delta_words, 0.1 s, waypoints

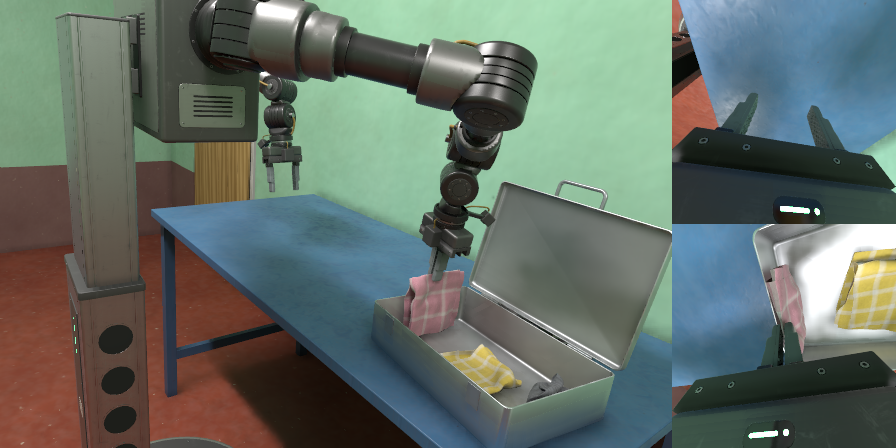R 241 395 999, -6 98 17, 46 18 -87, 4. L -130 349 1492, 12 98 -17, 82 0 57, 70. Base. Camera 541, 2 29 96, 100 -8 0

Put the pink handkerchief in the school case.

R right 2 down 12 near 4 tipaway 1 open 2 L right 0 tipaway 1 B500500500
